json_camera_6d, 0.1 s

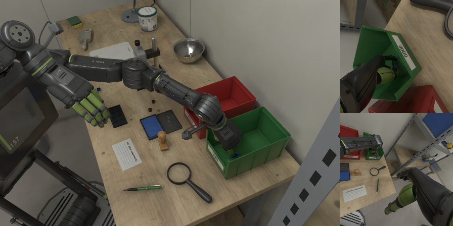R -212 -7 698, 5 67 74, 93 24 -28, 96, tips 15 -12 123, 21 106 124, 4 106 125, -13 107 122, -28 104 102. L 197 93 989, 15 9 98, -63 -76 17, 0, tips 33 -78 94, 31 -110 121, 6 -40 64, -10 -37 59, -22 -38 55. Camera 1754, -5 -67 -74
{"right": {"position": [-0.212, -0.007, 0.698], "rotation": [0.368, -0.700, 0.612, 0.928, 0.239, -0.285], "gripper": 0.096, "thumb": [0.015, -0.012, 0.123], "index": [0.021, 0.106, 0.124], "middle": [0.004, 0.106, 0.125], "ring": [-0.013, 0.107, 0.122], "little": [-0.028, 0.104, 0.102]}, "left": {"position": [0.197, 0.093, 0.989], "rotation": [-0.759, 0.648, 0.061, -0.633, -0.756, 0.166], "gripper": 0.000, "thumb": [0.033, -0.078, 0.094], "index": [0.031, -0.110, 0.121], "middle": [0.006, -0.040, 0.064], "ring": [-0.010, -0.037, 0.059], "little": [-0.022, -0.038, 0.055]}}

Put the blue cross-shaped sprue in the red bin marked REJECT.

{"right": {"position": [-0.211, -0.007, 0.698], "rotation": [0.368, -0.700, 0.612, 0.928, 0.239, -0.285], "gripper": 0.096, "thumb": [0.015, -0.012, 0.123], "index": [0.021, 0.106, 0.124], "middle": [0.004, 0.106, 0.125], "ring": [-0.013, 0.107, 0.122], "little": [-0.028, 0.104, 0.102]}, "left": {"position": [0.198, 0.087, 0.977], "rotation": [-0.745, 0.667, 0.028, -0.654, -0.738, 0.166], "gripper": 0.000, "thumb": [0.033, -0.078, 0.094], "index": [0.033, -0.110, 0.121], "middle": [0.006, -0.041, 0.064], "ring": [-0.010, -0.038, 0.058], "little": [-0.022, -0.037, 0.055]}}
